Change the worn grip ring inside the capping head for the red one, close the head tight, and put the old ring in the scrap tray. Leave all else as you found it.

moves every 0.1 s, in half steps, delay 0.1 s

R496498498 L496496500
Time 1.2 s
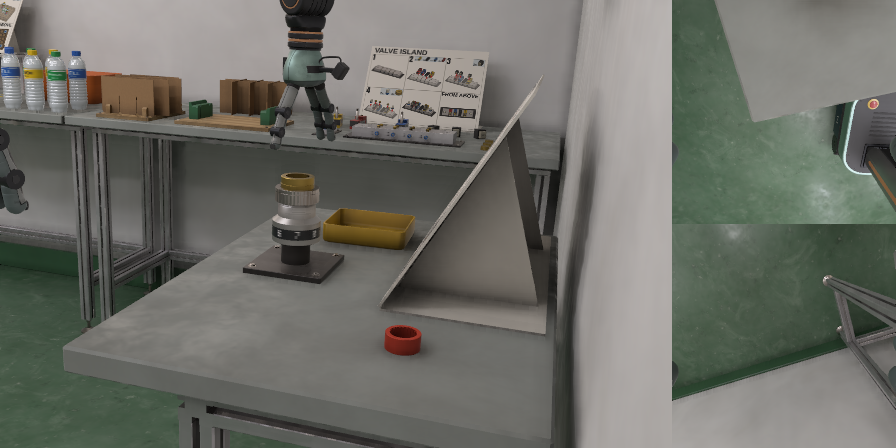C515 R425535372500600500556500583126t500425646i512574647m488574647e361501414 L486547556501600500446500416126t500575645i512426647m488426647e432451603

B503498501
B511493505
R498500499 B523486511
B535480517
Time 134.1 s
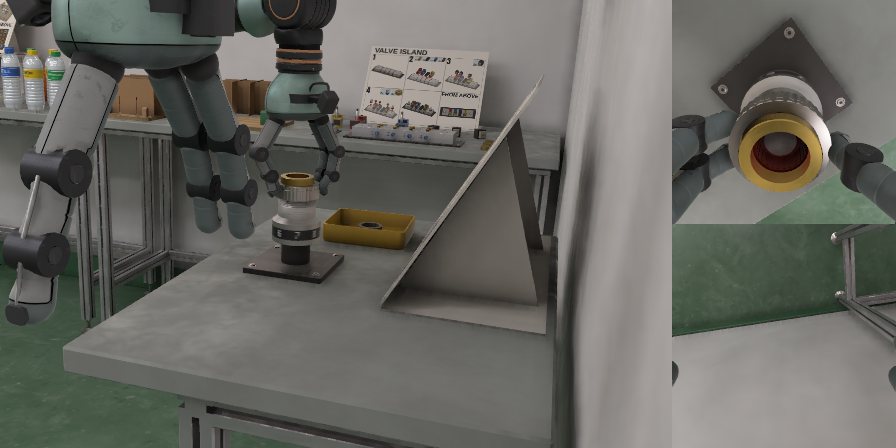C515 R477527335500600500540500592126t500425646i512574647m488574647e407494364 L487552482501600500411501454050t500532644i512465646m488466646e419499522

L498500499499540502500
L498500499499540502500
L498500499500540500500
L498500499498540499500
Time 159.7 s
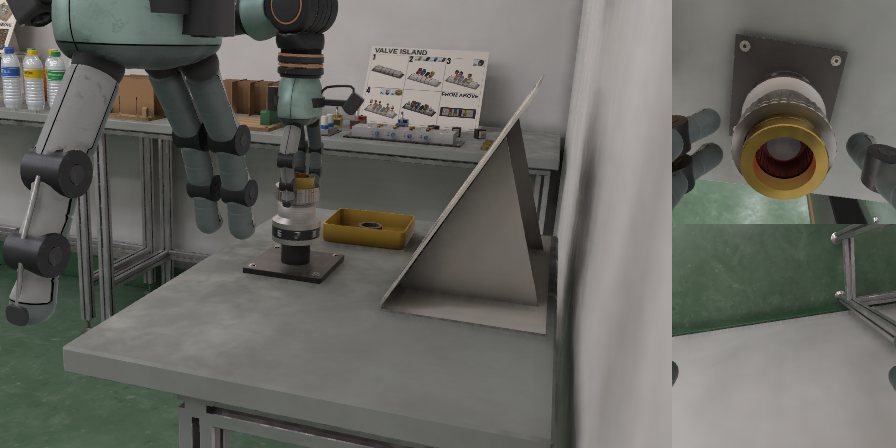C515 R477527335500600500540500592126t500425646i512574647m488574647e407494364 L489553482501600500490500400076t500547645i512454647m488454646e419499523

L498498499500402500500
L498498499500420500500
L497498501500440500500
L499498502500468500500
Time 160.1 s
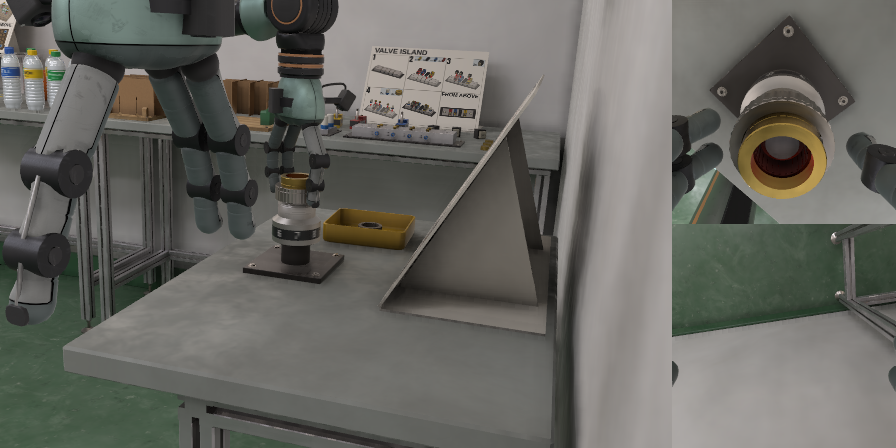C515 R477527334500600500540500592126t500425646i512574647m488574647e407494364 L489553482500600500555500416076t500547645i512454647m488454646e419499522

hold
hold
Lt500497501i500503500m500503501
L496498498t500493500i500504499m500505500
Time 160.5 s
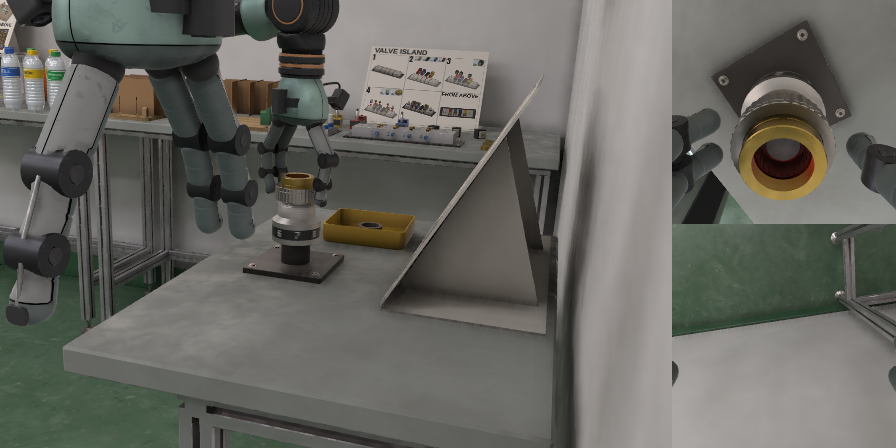C515 R477527334500600500540500592126t500425646i512574647m488574647e407494364 L489553483500600500566500425075t500547645i512454647m488455646e419499522

Lt500497500i500503499m500502500
Lt500491500i500506500m500507500
Lt500501500i500500501m500499500
Lt500492500i500508500m500508500
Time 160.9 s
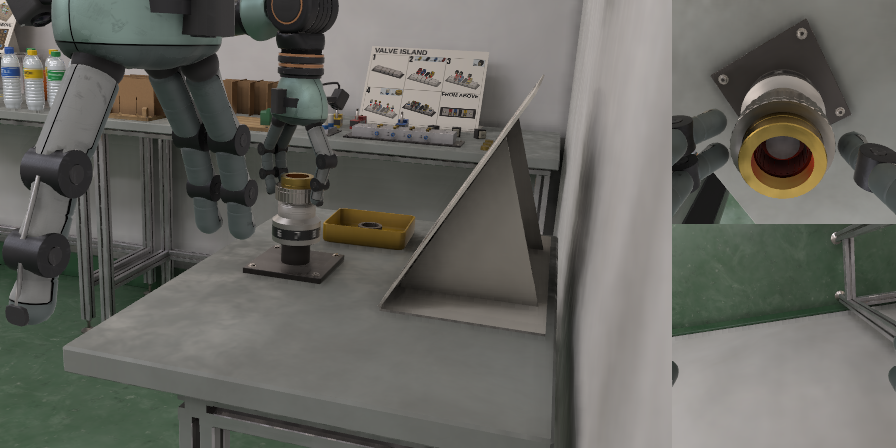C515 R477527334500600500540500592126t500425646i512574647m488574647e407494364 L489553483500600500566500425064t500540645i512459646m488459646e419499522

Lt500499500i500501500m500501500
Lt500490499i500508499m500508499
Lt500497500i500503500m500503500
Lt500501500i500505500m500505500
Lt500495499i500504500m500504500
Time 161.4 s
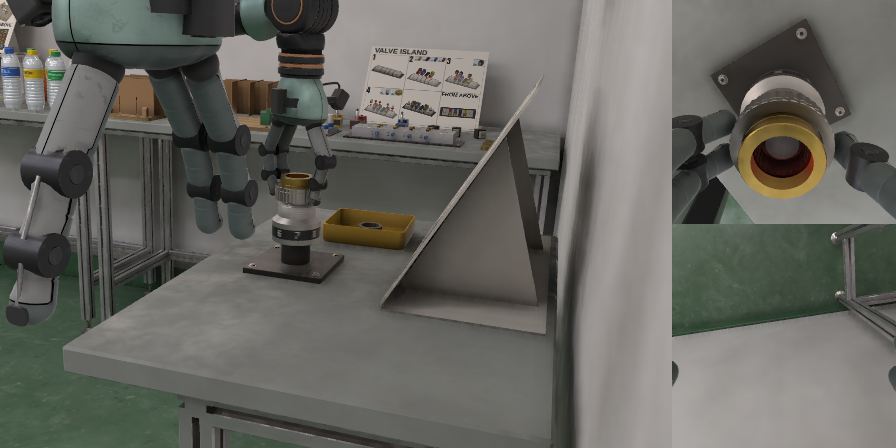C515 R477527334500600500540500592126t500425646i512574647m488574647e407494364 L489553483500600501566500425055t500537645i512464646m488465646e419499522

Lt500480496i500514498m500514498
Lt500466489i500523494m500523494
Lt500463486i500527492m500526492
Lt500463486i500528492m500528492
hold
Li500529492
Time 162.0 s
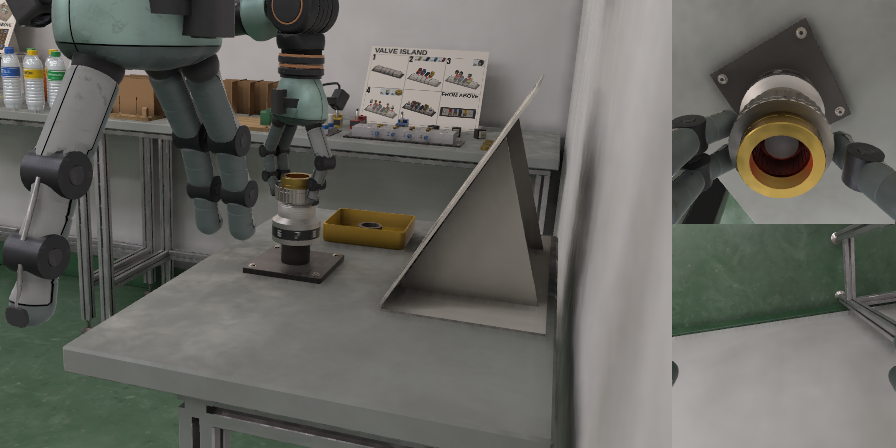C515 R477527334500600500540500592126t500425646i512574647m488574647e407494364 L489553482500600501566500425050t500534645i512466646m488466646e419499522

hold
L497498503500504500500
L497498503500512500500
L499498502501522498500
L499498502501532498500
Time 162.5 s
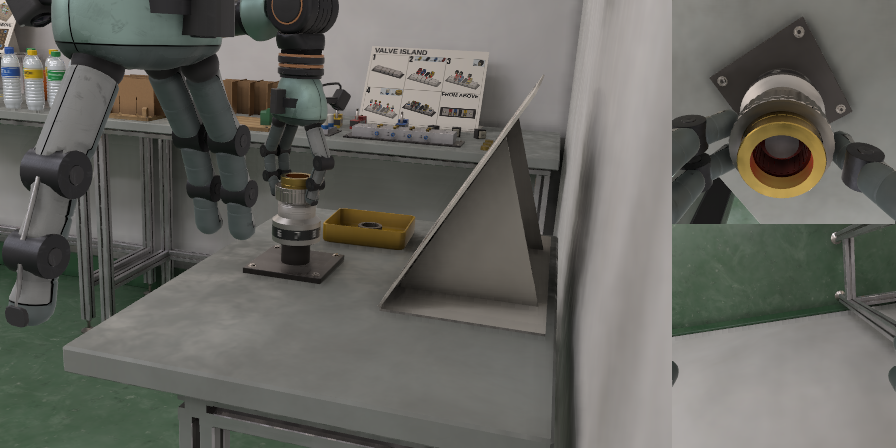C515 R477527334500600500540500592126t500425646i512574647m488574647e407494364 L489553482500600501562500421050t500534645i512466646m488467646e419499522

L499498502500540500500
L499498502500542500500
L499498502500542500500
L499498502500542500500
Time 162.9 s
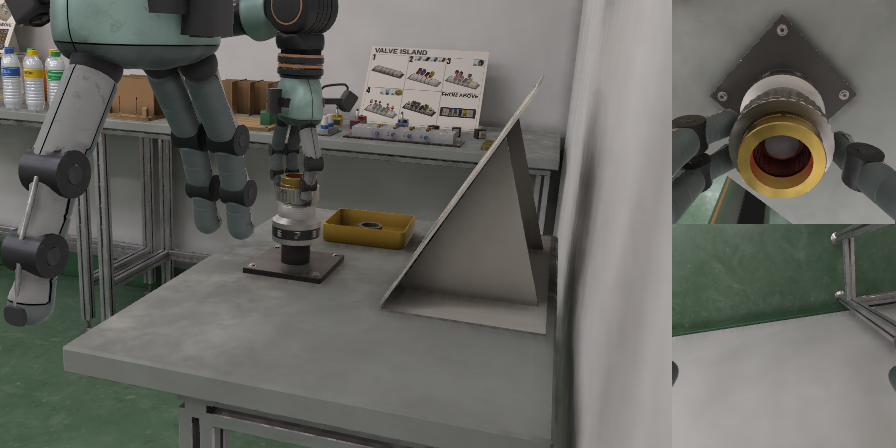C515 R477527334500600500540500592126t500425646i512574647m488574647e407494364 L489553482500600501538501408050t500534645i512466646m488467646e419500522

L499498502500542500500
L499498502498542499500
L499498502498542499500
L499498502501540498500
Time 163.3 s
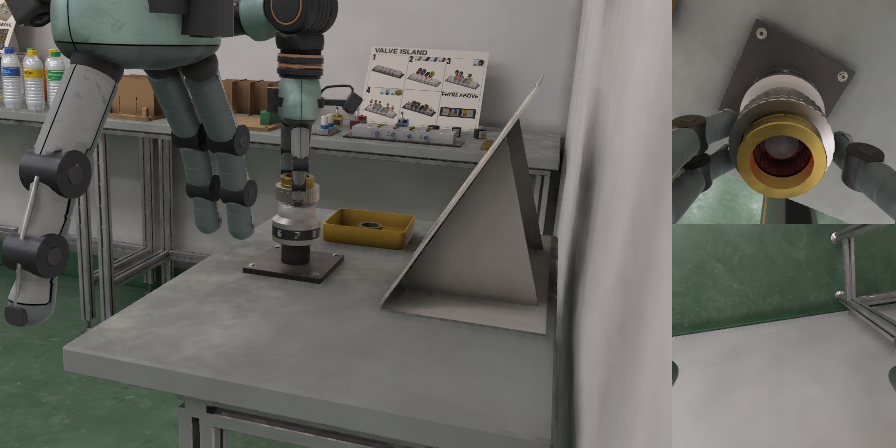C515 R477527334500600500540500592126t500425646i512574647m488574647e407494364 L488553482500600500509500400050t500534645i512466646m488467646e419499522

L500498500501540498500
L500498500500542500500
L500498500500542500500
L500498500500542500500
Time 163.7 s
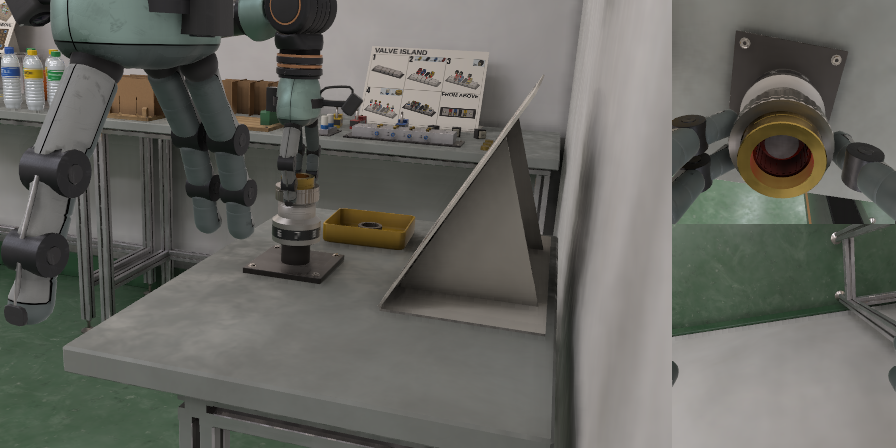C515 R477527335500600500540500592126t500425646i512574647m488574647e407494364 L488553482500600501476501403050t500534645i512466646m488467646e419500522

L500498500498542499500
L500498500498542499500
L500498500500542500500
L500498500500542500500
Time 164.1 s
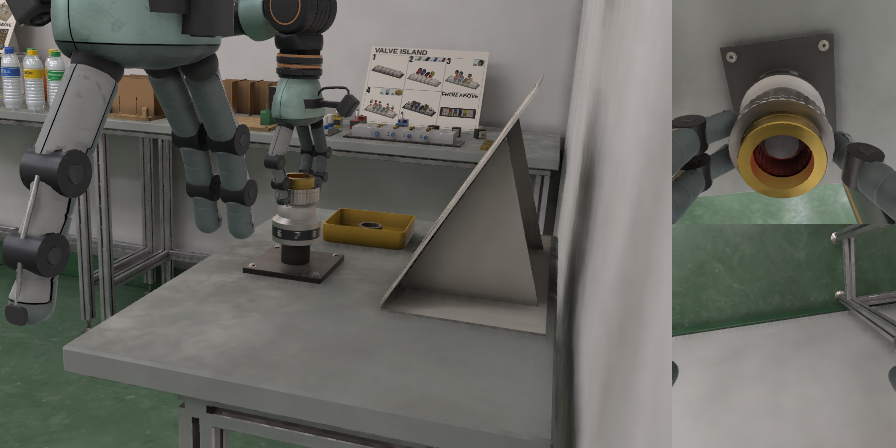C515 R477527335500600500540500592126t500425646i512574647m488574647e407494364 L488553482501600500452500412050t500534645i512466646m488467646e419499522

L498498499500542500500
L498496499498542499500
L498496499498542499500
L501496498500540500500
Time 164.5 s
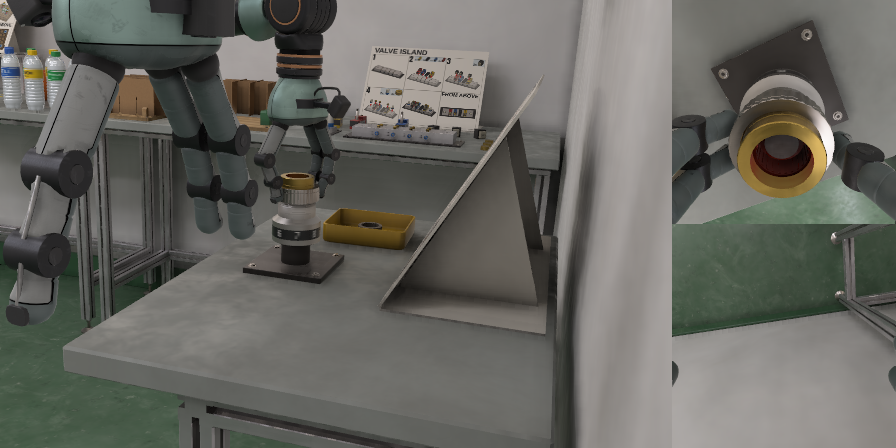C515 R477527335500600500540500592126t500425646i512574647m488574647e407494364 L487553482500600500428500431050t500534645i512466646m488467646e419499522

L499498497500540500500
L499498497500542500500
L499498497498542499500
L499498497498540499500
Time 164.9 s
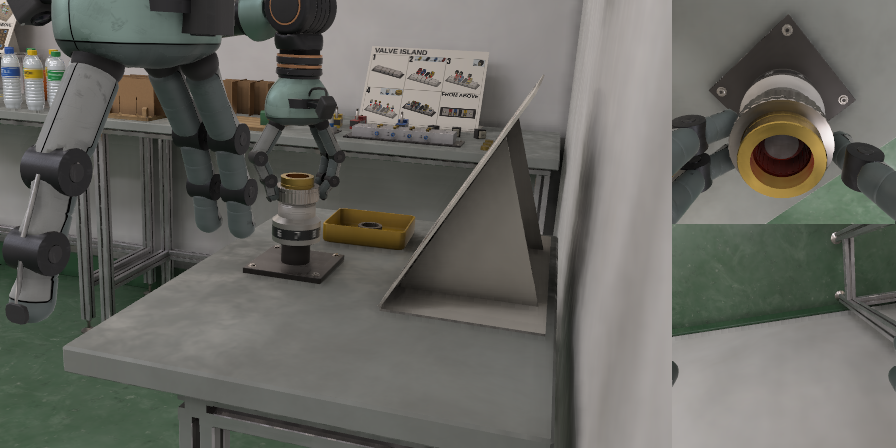C515 R477527335500600500540500592126t500425646i512574647m488574647e407494364 L487553483500600500411500454050t500534645i512466646m488466646e419499522

L499498497500540500500
L499498497500540500500
L499498497500542500500
L499498497500542500500
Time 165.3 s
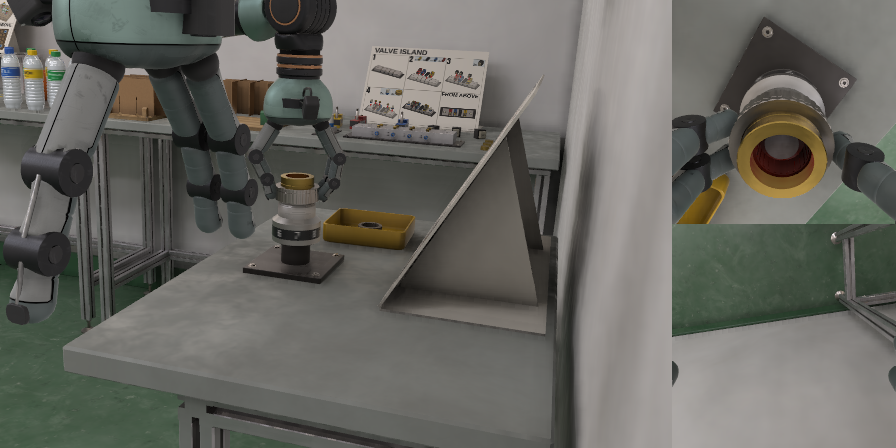C515 R477527335500600500540500592126t500425646i512574647m488574647e407494364 L487553483501600499401500486050t500534645i512466646m488467646e419499523

L499498497500542500500
L499498497500540500500
L499498497500540500500
L499498497499542502500
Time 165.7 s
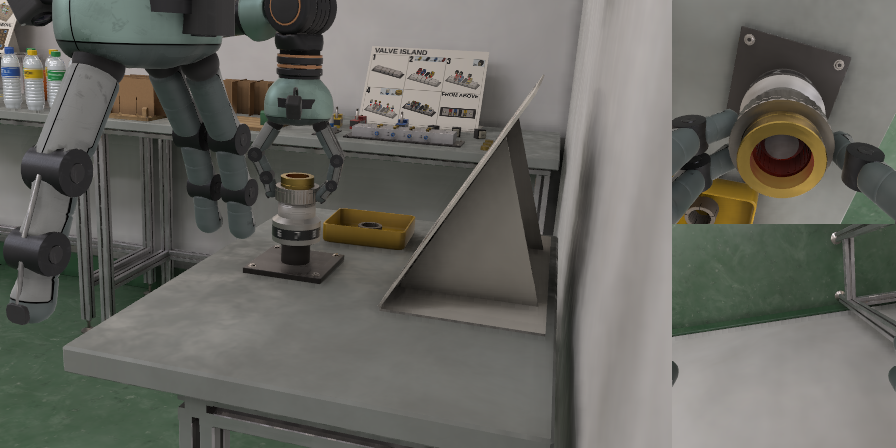C515 R477527335500600500540500592126t500425646i512574647m488574647e407494364 L487553483500600500401500511050t500534645i512466646m488467646e419499523

L500498496499542502500
L497498497500540500500
L497498497498540499500
L497498497498540499500
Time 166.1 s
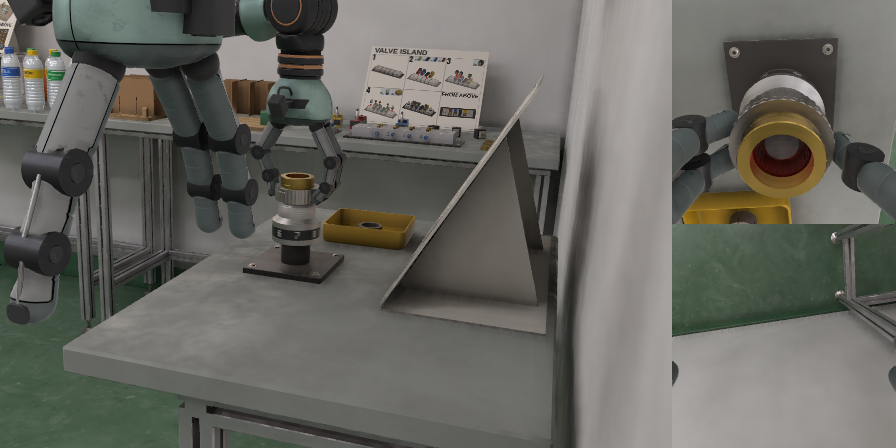C515 R477527335500600500540500592126t500425646i512574647m488574647e407494364 L487553484500600500408500540050t500534645i512466646m488467646e419499523

L497498497500542500500
L497498497500542500500
L497498497499540502500
L497498497500542500500
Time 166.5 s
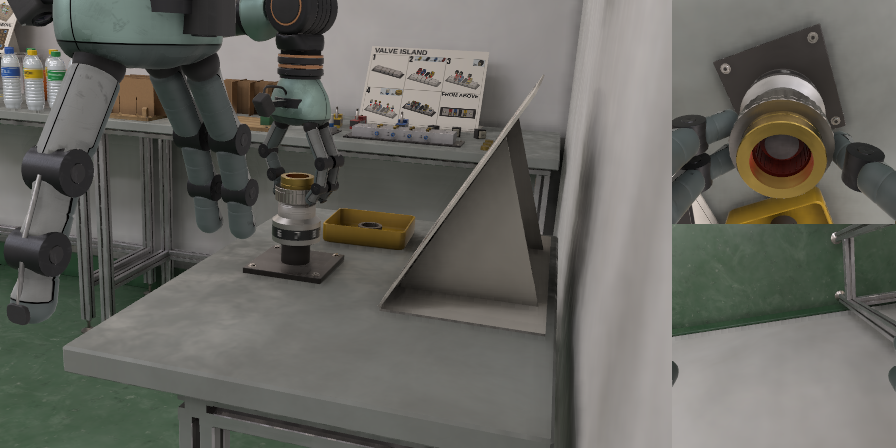C515 R477527335500600500540500592126t500425646i512574647m488574647e407494364 L487553484500600499426500568050t500534645i512466646m488467646e419499523

L497498497500542500500
L495498496500540500500
L495498496500540500500
L495498496500540500500
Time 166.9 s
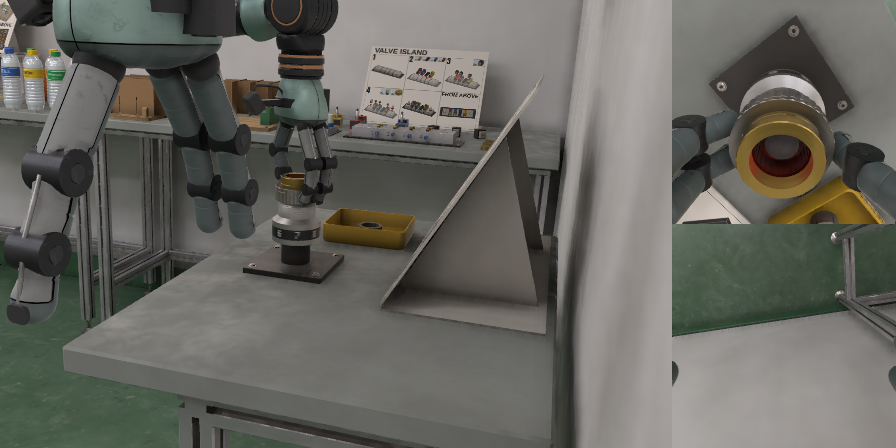C515 R477527335500600500540500592126t500425646i512574647m488574647e407494364 L488554484500600500446500584050t500534645i512466646m488467646e419499523

L495498496499542502500
L495498496499542502500
L494498498500542500500
L494498498500540500500
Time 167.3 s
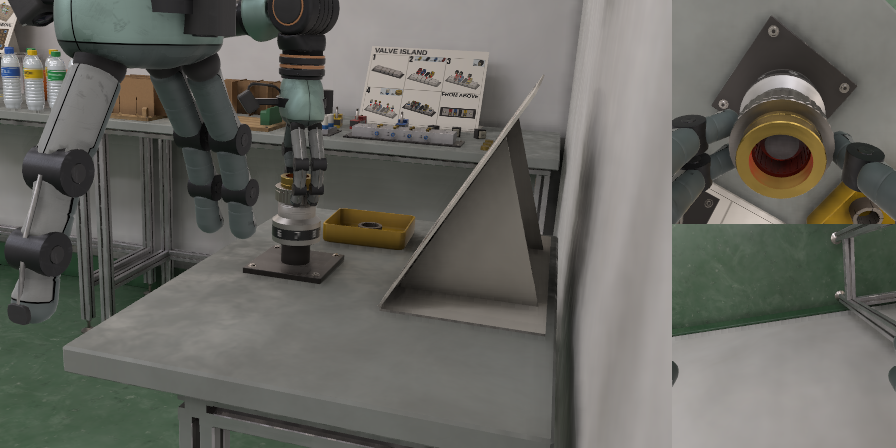C515 R477527335500600500540500592126t500425646i512574647m488574647e407494364 L488554484499600499474500596050t500534645i512466646m488467646e419499523

L494498498500540500500
L494498498500540500500
L494498498500542500500
L494498498502542501500
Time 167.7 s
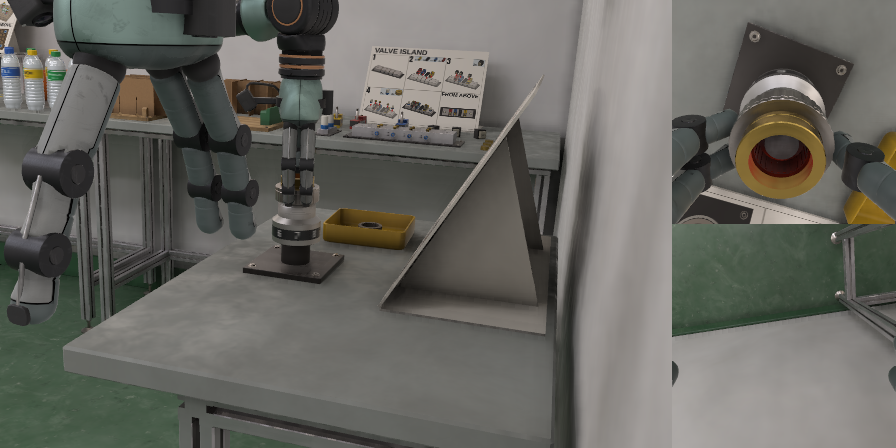C515 R477527335500600500540500592126t500425646i512574647m488574647e407494364 L488554484500600500506500600050t500534645i512466646m488467646e419499523

L494498498501542503500
L494498500499542502500
L494498500500542500500
L492498499500540500500
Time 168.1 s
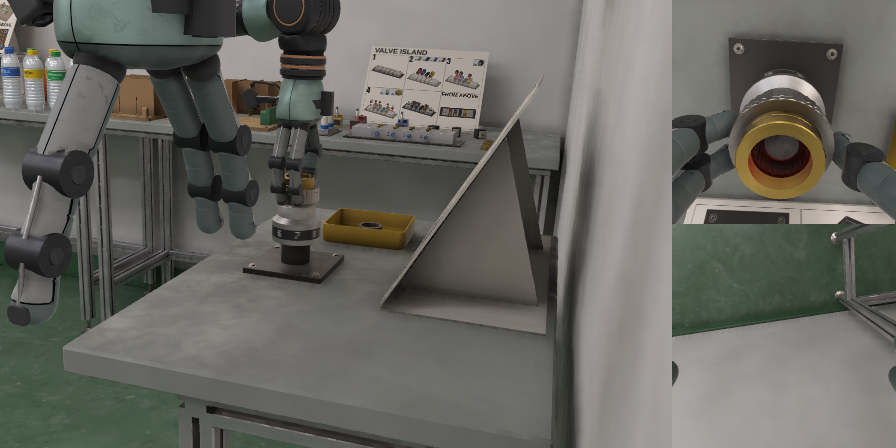C515 R477527334500600500540500592126t500425646i512574647m488574647e407494364 L489554484499600500535500594050t500534645i512466646m488467646e419499523

L494498500500542500500
L494498500500542500500
L494498500502540501500
L494498500502540501500
